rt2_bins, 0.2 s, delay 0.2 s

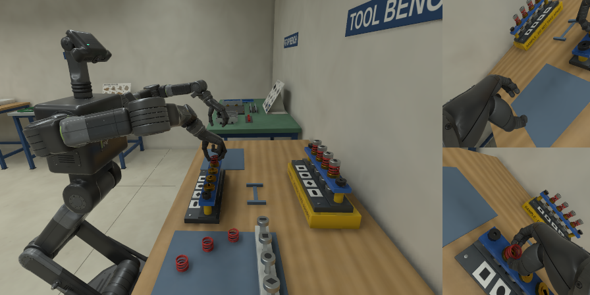R 467 96 959, 1 0 -100, 95 30 1, 26, tips 15 25 124, 23 67 125, 6 67 125, -10 43 56, -22 42 51. L 456 418 1021, 0 0 -100, -96 29 0, 50, tips 15 -14 124, 24 -80 125, 6 -80 125, -10 -40 66, -21 -39 60. Base. Camera 591 -853 1359, -9 93 -35, 100 8 -4

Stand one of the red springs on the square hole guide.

0 128 128 128 128 128 128 178 128 124 128 128 130 128 128 131 129 128 128 128 128 128 128 128 128 128 128 128 128 122 128 128 128 128 128 128 128 128 128 128 128 128 128 128 128 128 128 128
